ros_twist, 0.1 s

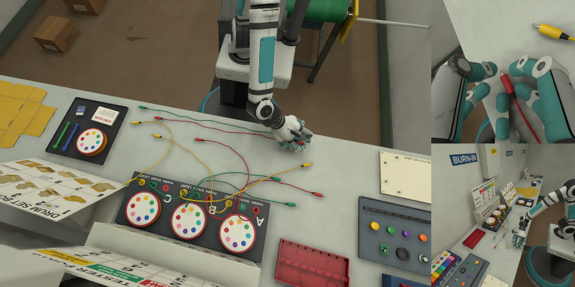R 412 303 25, 0 71 -71, -1 -71 -71, 32, tips 0 -25 147, 24 -8 147, 14 18 146, -15 19 146, -24 -8 147. Base. Camera 808 116 819, -37 -15 -92, -24 97 -6

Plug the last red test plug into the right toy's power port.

twist: {linear: {x: 0.002, y: 0.001, z: -0.010}, angular: {x: 0.00, y: 0.00, z: 0.00}}
gripper: {position: 0.024}
thumb: {thumb_x: 0.000, thumb_y: 0.010, thumb_z: 0.000}
index: {index_x: 0.000, index_y: 0.000, index_z: 0.000}
middle: {middle_x: 0.000, middle_y: 0.000, middle_z: 0.000}
ring: {ring_x: 0.000, ring_y: 0.000, ring_z: 0.000}
little: {little_x: 0.000, little_y: 0.000, little_z: 0.000}
cmd_vel: {linear: {x: 0.000, y: 0.000}, angular: {z: 0.00}}
